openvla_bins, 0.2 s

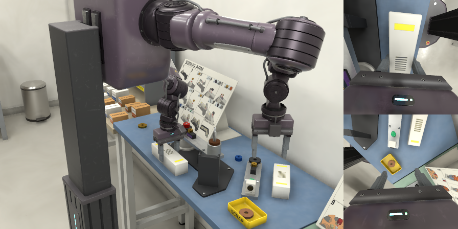R 293 116 1136, 1 92 40, 100 1 -5, 77. L -11 162 1476, 1 91 41, -87 20 -44, 56. Base. Camera 772, -1 -92 -40

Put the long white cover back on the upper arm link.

128 128 128 128 128 128 180 128 124 126 128 128 128 106 128 128 128
